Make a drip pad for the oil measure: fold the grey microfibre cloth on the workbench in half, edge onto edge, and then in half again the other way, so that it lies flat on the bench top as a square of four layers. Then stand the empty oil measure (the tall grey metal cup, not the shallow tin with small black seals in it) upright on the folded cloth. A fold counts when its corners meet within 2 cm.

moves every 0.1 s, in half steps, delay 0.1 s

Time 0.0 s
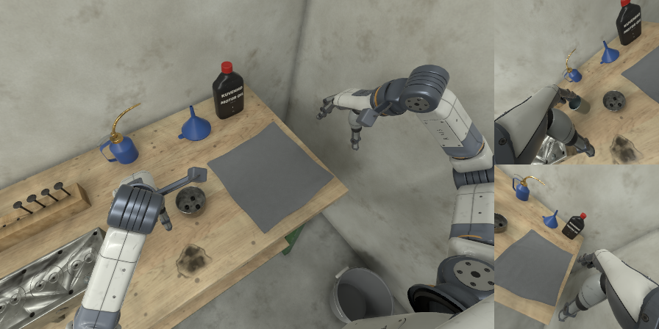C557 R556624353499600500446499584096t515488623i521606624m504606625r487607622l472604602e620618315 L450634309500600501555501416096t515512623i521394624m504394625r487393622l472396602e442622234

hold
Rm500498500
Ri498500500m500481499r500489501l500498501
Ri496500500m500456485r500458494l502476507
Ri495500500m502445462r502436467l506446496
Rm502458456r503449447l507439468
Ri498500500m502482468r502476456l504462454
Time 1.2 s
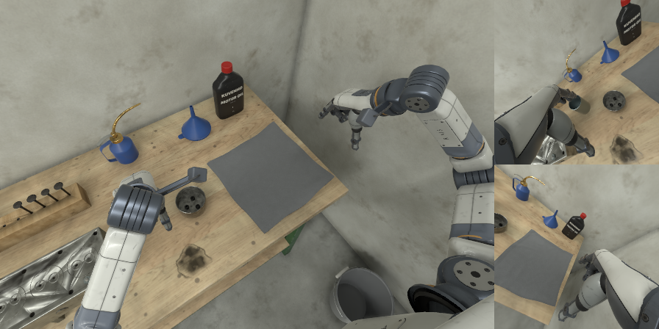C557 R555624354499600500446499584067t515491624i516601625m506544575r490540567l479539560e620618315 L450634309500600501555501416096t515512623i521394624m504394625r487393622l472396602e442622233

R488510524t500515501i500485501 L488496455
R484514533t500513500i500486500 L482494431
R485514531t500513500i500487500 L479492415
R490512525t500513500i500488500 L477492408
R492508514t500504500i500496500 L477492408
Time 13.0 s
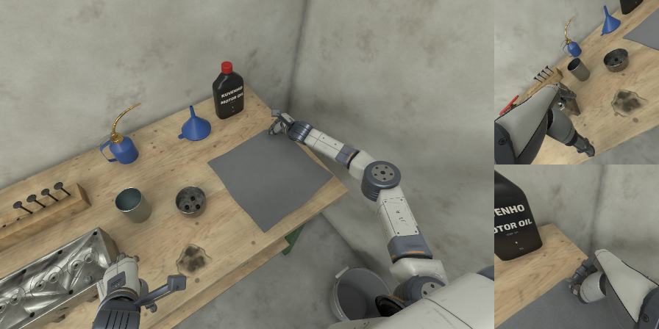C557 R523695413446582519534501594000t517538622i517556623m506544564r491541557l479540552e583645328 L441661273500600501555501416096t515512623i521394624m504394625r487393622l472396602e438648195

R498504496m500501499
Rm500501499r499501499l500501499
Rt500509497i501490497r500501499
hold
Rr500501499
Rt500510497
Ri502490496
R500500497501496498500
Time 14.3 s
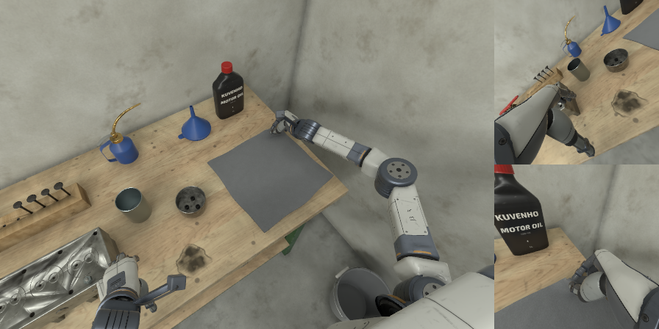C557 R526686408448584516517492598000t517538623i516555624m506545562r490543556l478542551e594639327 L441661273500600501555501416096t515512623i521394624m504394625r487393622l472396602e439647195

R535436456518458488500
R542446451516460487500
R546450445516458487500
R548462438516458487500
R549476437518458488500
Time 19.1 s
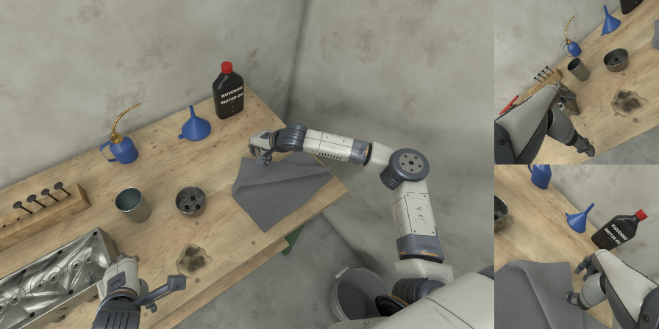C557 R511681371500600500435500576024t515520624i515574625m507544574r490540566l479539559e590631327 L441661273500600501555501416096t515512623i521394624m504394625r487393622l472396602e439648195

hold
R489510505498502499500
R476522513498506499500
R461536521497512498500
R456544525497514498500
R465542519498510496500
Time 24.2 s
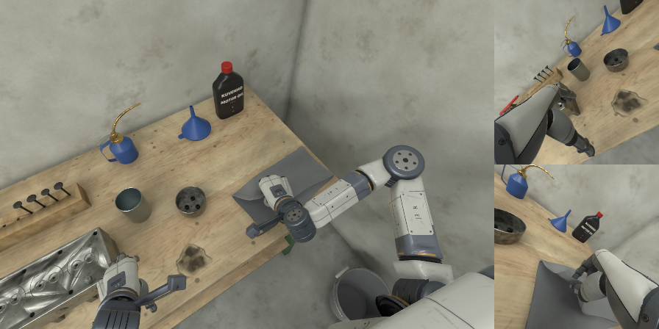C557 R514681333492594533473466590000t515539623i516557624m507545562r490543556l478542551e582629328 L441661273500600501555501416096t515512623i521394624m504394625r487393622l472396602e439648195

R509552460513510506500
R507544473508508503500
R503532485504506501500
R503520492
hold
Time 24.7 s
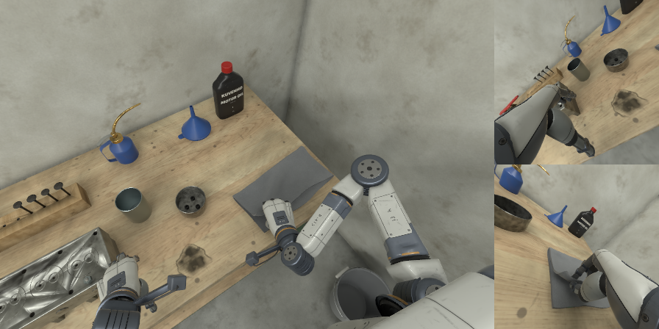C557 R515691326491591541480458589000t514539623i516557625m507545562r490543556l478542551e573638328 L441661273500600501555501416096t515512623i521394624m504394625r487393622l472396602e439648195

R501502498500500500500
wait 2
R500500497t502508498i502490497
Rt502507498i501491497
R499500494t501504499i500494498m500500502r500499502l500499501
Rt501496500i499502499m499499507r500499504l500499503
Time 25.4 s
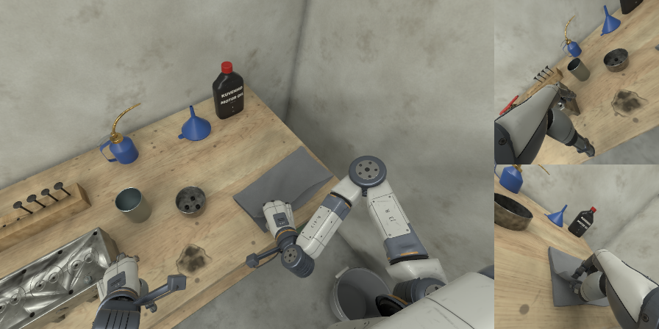C557 R515691326491591541480458589000t515539623i516557625m507545562r490543556l478542551e572638327 L441661273500600501555501416096t515512623i521394624m504394625r487393622l472396602e439648195

R501500496t501489501i499508500m499500507r501497507l501497506
R501500496m500499509r500498508l501498507e492492497
R500498490t500490501i499508501e487488498
R500494486t500493501i500507501m500499504e483490496
R502484480t500495500e481478496
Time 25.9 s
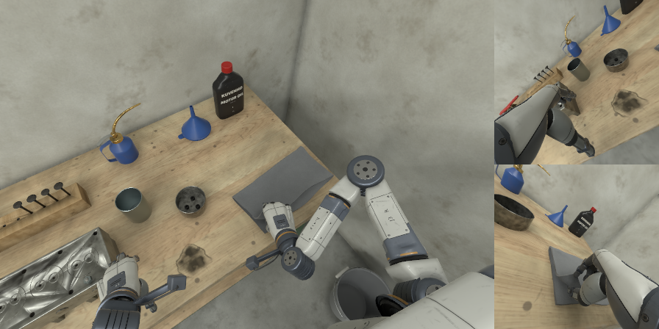C557 R515691324491591541480458589012t515528624i515566625m507543573r490540565l479539559e569637327 L441661273500600501555501416096t515512623i521394624m504394625r487393622l472396602e439648195

R500470473t500496500i500504500e470452491
R495458472497494498500e476428486
R490450476492484494500t500496500i499503500e498414482
R483450479482472490500t500497500e533408484
R476454478476460486500t500496500i500504500e560428488
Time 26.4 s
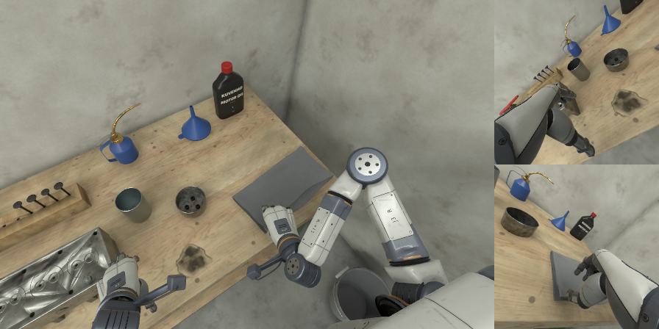C557 R514681317490593536472462588021t515522624i515572625m506543574r490540566l479539559e568618324 L441661273500600501555501416096t515512623i521394624m504394625r487393622l472396602e439648195

R471458479474454484500t500497500e571456493
R469458478473454486500t500496500i500504500
R469460478473456486500i500503500
R471464482478458487500t500497500i500503500
R479472488484468491500
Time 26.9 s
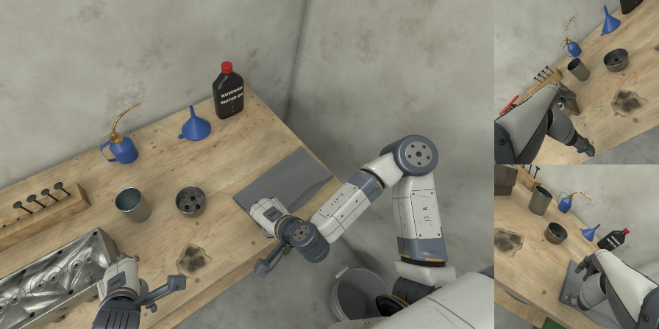C557 R506670310495599510434489575028t515517624i515577625m506543574r490540566l479539559e583611322 L441661273500600501555501416096t515512623i521394624m504394625r487393622l472396602e439648195

R487482491489480495500
hold
R498500499498498499500
hold
hold
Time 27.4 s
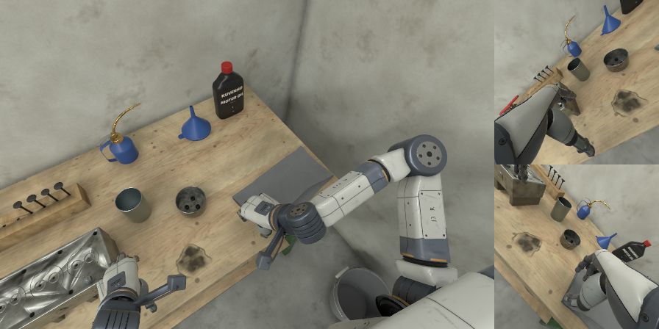C557 R504667308498600503425497566030t515516624i515578625m506543574r490540566l479539559e584611322 L441661273500600501555501416096t515512623i521394624m504394625r487393622l472396602e439648195

R501504508503488500500
R503510517506474499500
R505518528508460499500
R506522533511450498500
R506524536514444498500e548528502
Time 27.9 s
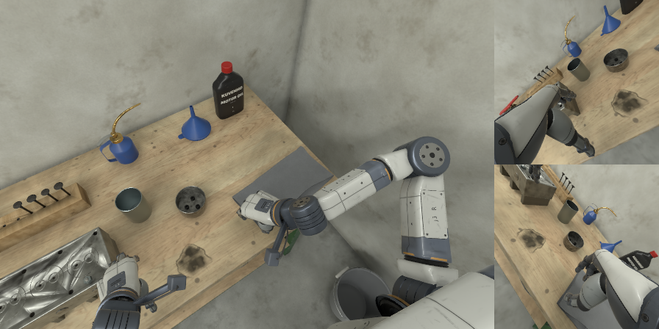C557 R505670312498600507412495547030t515516624i515578625m506543574r490540566l479539559e592617324 L441661273500600501555501416096t515512623i521394624m504394625r487393622l472396602e439648195

R506522536514444498500
R506522536514444498500
R507524535514444498500
R506524536514444498500
R508522537516442499500
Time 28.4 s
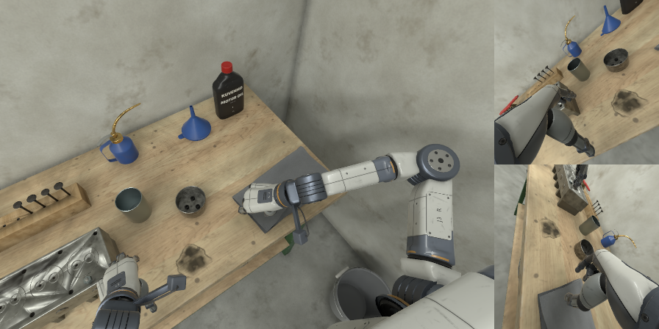C557 R506676322494598518400495497030t515516624i515578625m506543574r490540566l479539559e600623324 L441661273500600501555501416096t515512623i521394624m504394625r487393622l472396602e439648195

R508522537516442499500
R506524536514444498500
R506526536515444496500
R507532532514446498500
R505544521510464500500e487520505
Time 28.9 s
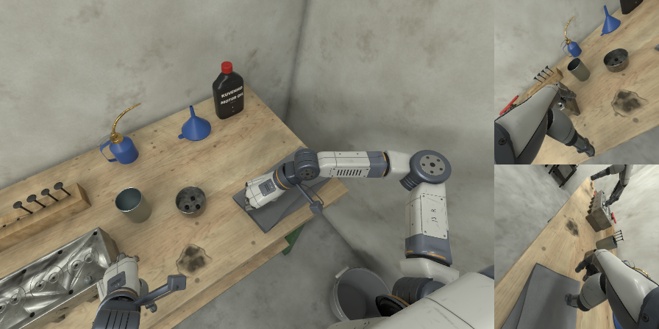C557 R508682332486596525415501447030t515516624i515578625m506543574r490540566l479539559e599632326 L441661273500600501555501416096t515512623i521394624m504394625r487393622l472396602e439648195

R502554511506484499500
R500546503
R502536501
R500526500
R500520500
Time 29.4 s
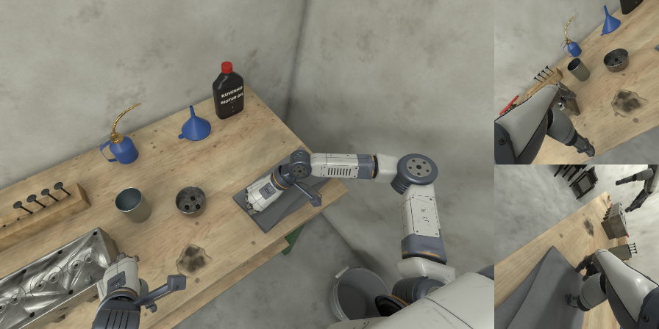C557 R508694335483595526422503438030t515516624i515578625m506543574r490540566l479539559e597636326 L441661273500600501555501416096t515512623i521394624m504394625r487393622l472396602e438648196

hold
hold
hold
R505508503t501504500i501498500
R508508506t501509499i501493499m500500498r500501498l500501498
R511508508m500500497r500500497l501500497
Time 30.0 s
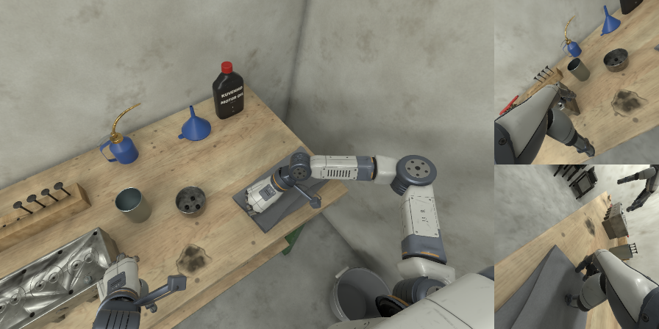C557 R508694335482595526422503438029t515516624i515578625m506543574r490540566l479539559e598636326 L441661273500600501555501416096t515512623i521394624m504394625r487393622l472396602e438648196

R511508508t501507499m500500497l501501497
R510506507t501505500i501494500m500500497r500500497l501501498
R510506507t501504500m500500497r500500497l501501498
R510506507i500495500m500500497l500500498
R510508507t500503500i500495500m500500497r500501497l500500498
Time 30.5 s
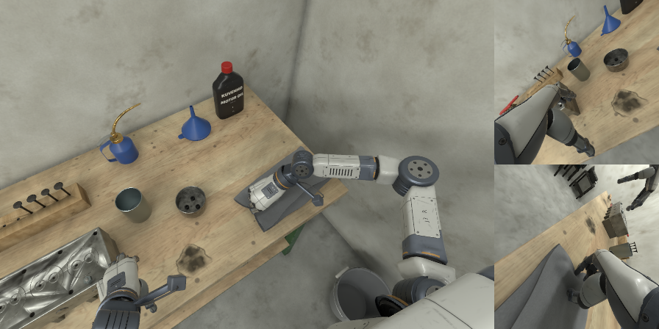C557 R510695336482595527422503438016t515526623i516570624m506543569r490540561l479540555e599637326 L441661273500600501555501416096t515512623i521394624m504394625r487393622l472396602e438648196

R510508507t500503500i500495500m500500497l500500498
R510506507i501495500r500501498l500501498
R510506507t501503500i501495500m500501498r500501498
R510506507t501503500i501495499
R510508507i501495499r500501499
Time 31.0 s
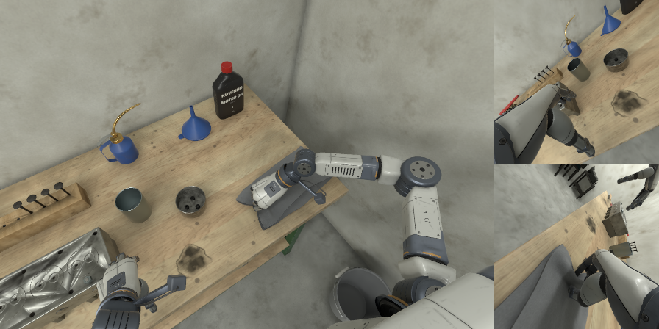C557 R512694338482595526422503438008t515531623i516565625m506544565r490542558l478541552e601637325 L441661273500600501555501416096t515512623i521394624m504394625r487393622l472396602e439648196

R508508506t500502500i500495499
R508506506
R508506506t500501500
R507506505i501496500
R505506503t501501500
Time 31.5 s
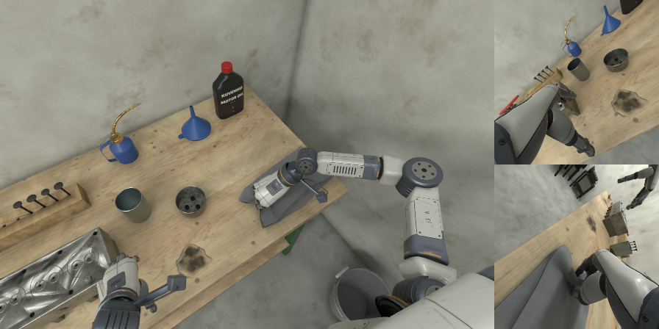C557 R513695339482595527422503438003t515535623i515563624m506544565r490542557l478541552e601637325 L441661273500600501555501416096t515512623i521394624m504394625r487393622l472396602e439648196

R505506503
Rt500502500i500496499
Rt500502500i500495499
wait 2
Rt501502500i501495499
R503504502
R507496505497500500500
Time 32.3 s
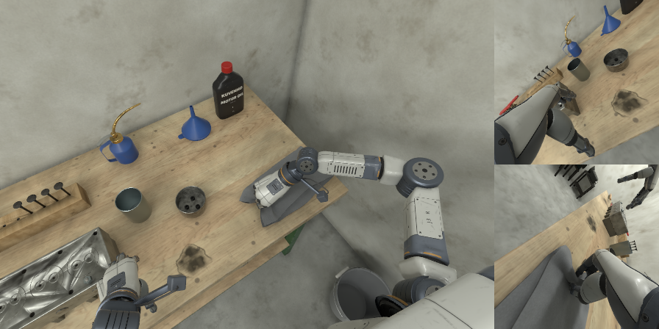C557 R514695339482595527422503438001t515536623i516561625m506544565r490542557l478541552e602637325 L441661273500600501555501416096t515512623i521394624m504394625r487393622l472396602e439648196

R511482508496500502500t501503499i501495499
R518458515494500508500t500503499
R526438523492500511500i500495499
R537432531489500512500e527488490
R542434537489500512500t500504499e528488488
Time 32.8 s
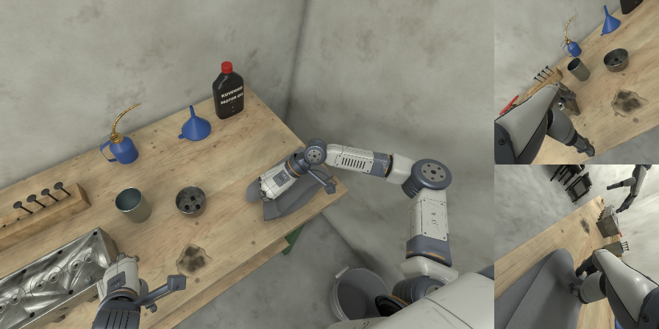C557 R518685343476595521422495437001t515536623i516560625m506544565r490542557l478541552e607636323 L441661273500600501555501416096t515512623i521394624m504394625r487393622l472396602e439648195

R551446543488500514500i501495498e525494488
R557458547488500514500
R561474553488500514500
R564490555487500515500i501495499
R565512553487500515500
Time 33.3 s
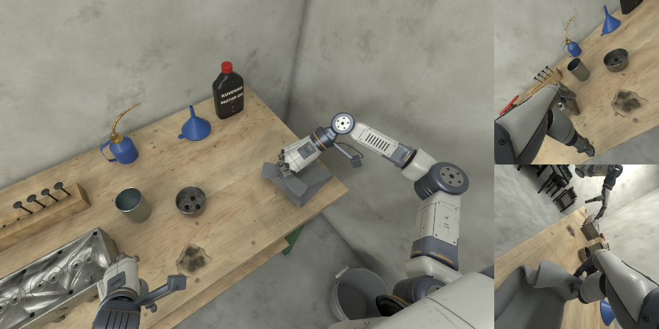C557 R533673355464593511424478439000t515536623i516559625m506544565r490542557l478541552e613637321 L441661273500600501555501416096t515512623i521394624m504394625r487393622l472396602e439648195

R560530550487500515500
R551546543488500514500
R541554536488500514500
R530552526490500510500i500494498e468540511
R520544517494500505500e472538505
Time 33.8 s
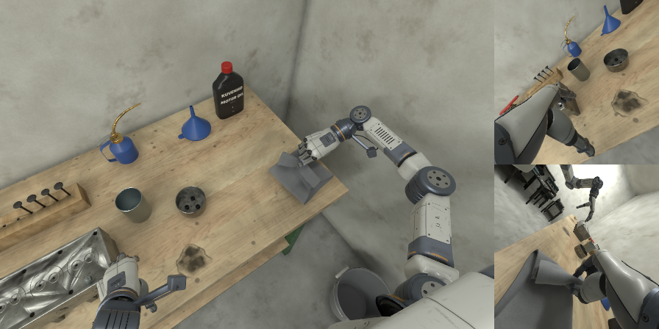C557 R547682366451587500429460442000t515536623i516560625m506544565r490542557l478541552e607645323 L441661273500600501555501416096t515512623i521394624m504394625r487393622l472396602e439648195

R511530508498500503500e482524505
R507518505498500503500e485512504
Re492508501
R500502503
hold
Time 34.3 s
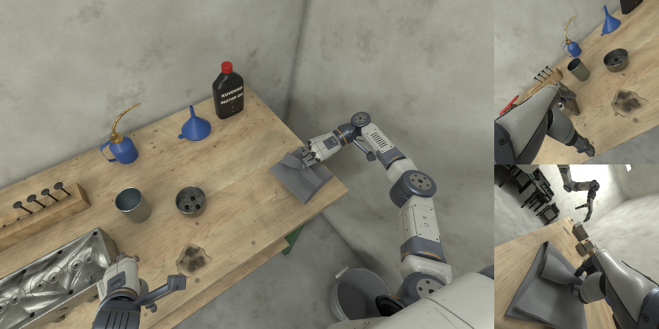C557 R549688368448585497430456443000t515536623i516559625m506544565r490542557l478541552e603649324 L441661273500600501555501416096t515512623i521394624m504394625r487393622l472396602e439648195

R500500500
hold
hold
R503500502
R505500506
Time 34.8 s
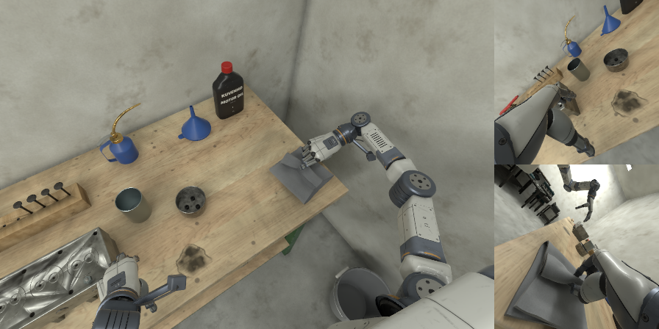C557 R549688368448585498430456443000t515536623i516559625m506544565r490542557l478541552e603649324 L441661273500600501555501416096t515512623i521394624m504394625r487393622l472396602e439648195

R504498505t500501500i500497499m500500502r500499502l501500502
Rt500495501i500504500r500497503l501498503
R500498500t500489501i499510501m500500506r500500505l500499504
R500498500t500491501i499507501r500499504l500499503
R500498500t500487500i499512500m500500503
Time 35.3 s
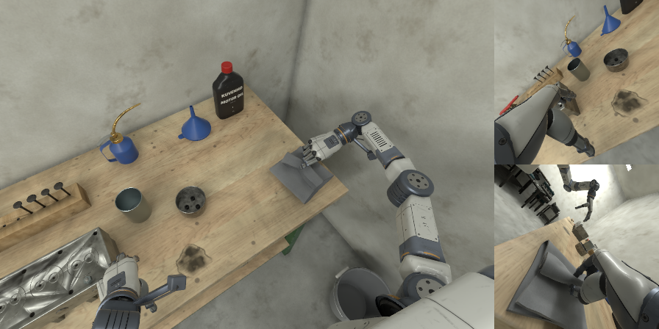C557 R550688369448585498430456443010t515529624i515565625m506544569r490541561l479540556e602649324 L441661273500600501555501416096t515512623i521394624m504394625r487393622l472396602e439648195

R500496500t500495500i500504500m500500502r500500502l500500502
Rt500489500i500511500m500500502r500500502
R500498500i500507500m500500502r500500502l500500502
Rm500500502r500500502
Rm500500502
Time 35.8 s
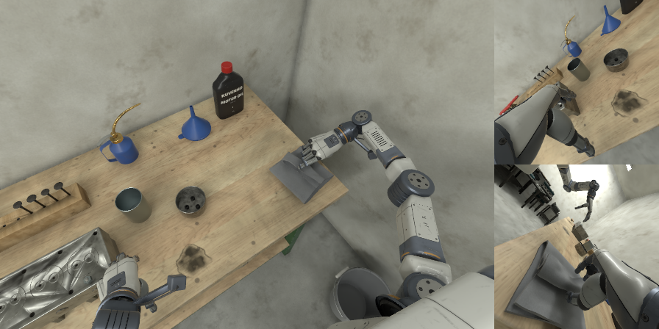C557 R550687369448585498430456443030t515516625i515578626m506544572r490540565l478539558e602649324 L441661273500600501555501416096t515512623i521394624m504394625r487393622l472396602e439648195

Rl501500501
hold
hold
R500500497505506493500t500498500i500502500
R499500492509510484500t500495500i500506500
R498498486513514478500t500494500
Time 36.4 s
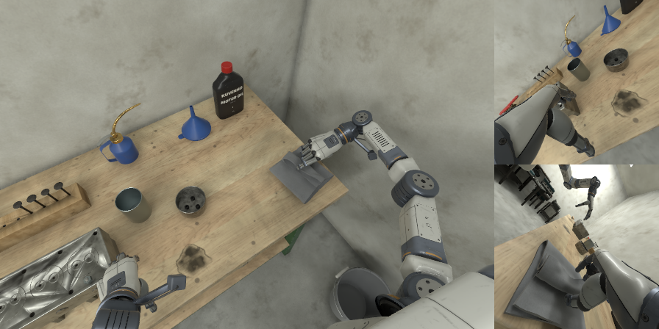C557 R550688368453588502426462445035t515513625i515581625m506544574r490540566l479539559e608648322 L441661273500600501555501416096t515512623i521394624m504394625r487393622l472396602e439648195

R496498485518518474500i500505500
R496500485520518472500t500495500i500504500
R496502488518518471500t500495500i500505500
R500508490517518473500t500495500i500505500
R502508494517516475500
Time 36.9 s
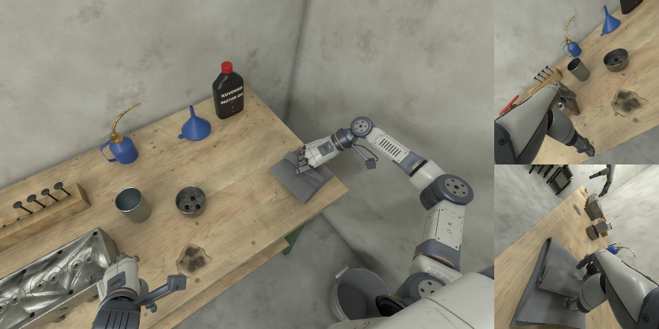C557 R550689366480595523411492455047t515505625i515589626m506544574r490540566l479539559e620642316 L441661273500600501555501416096t515512623i521394624m504394625r487393622l472396602e439648195

R510504502510508485500
R516502511
R523502519
R527500521500500500500
R530500523
